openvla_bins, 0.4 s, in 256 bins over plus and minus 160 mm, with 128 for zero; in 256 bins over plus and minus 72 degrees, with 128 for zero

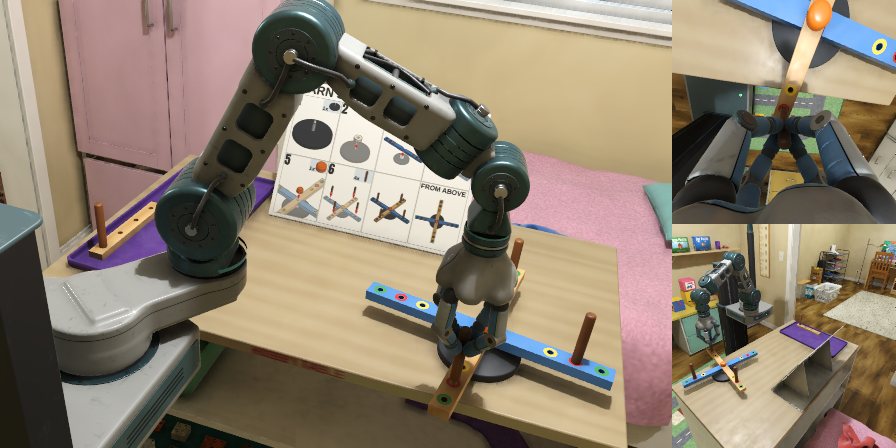R 181 165 980, -8 86 51, 58 45 -68, 10, tips 0 -15 156, 15 0 157, 0 15 157, -14 0 157. Base. Camera 773, 7 -85 -51

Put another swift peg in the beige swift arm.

129 130 130 128 128 128 0 128 128 128 128 128 128 128 128 128 128 128 128 128 128 128
